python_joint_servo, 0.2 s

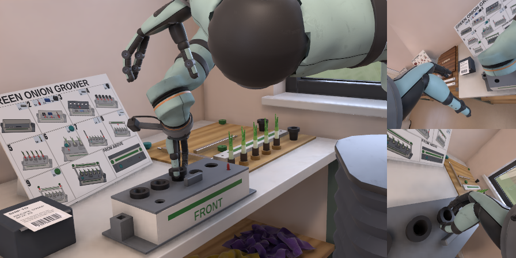R joints 92 18 -108 70 -127 113 -57, 485 -98 98, 0 0 -100, -1 -100 0, 32, tips 13 17 104, 20 62 105, 5 61 105. L joints 72 48 -43 119 104 -131 119, 458 116 334, 0 0 -100, -100 0 0, 81, tips 13 10 103, 18 -89 104, 3 -90 105. Torso joints 357. Base. Camera 294 807 421, 16 -96 -25, -99 -16 -5
right.servo_j([1.606, 0.315, -1.881, 1.216, -2.225, 1.967, -0.998])
right.gripper.move(0.032)
right.move_thumb(0.013, 0.017, 0.104)
right.move_index(0.020, 0.062, 0.105)
right.move_middle(0.005, 0.061, 0.105)
left.servo_j([1.253, 0.839, -0.755, 2.082, 1.811, -2.289, 2.078])
left.gripper.move(0.081)
left.move_thumb(0.013, 0.010, 0.103)
left.move_index(0.018, -0.089, 0.104)
left.move_middle(0.003, -0.090, 0.105)
torso.move(0.357)
base.move(0.000, 0.000, 0.000)

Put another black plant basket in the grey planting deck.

right.servo_j([1.586, 0.305, -1.885, 1.200, -2.231, 1.950, -0.989])
right.gripper.move(0.017)
right.move_thumb(0.014, 0.028, 0.102)
right.move_index(0.019, 0.055, 0.104)
right.move_middle(0.005, 0.055, 0.104)
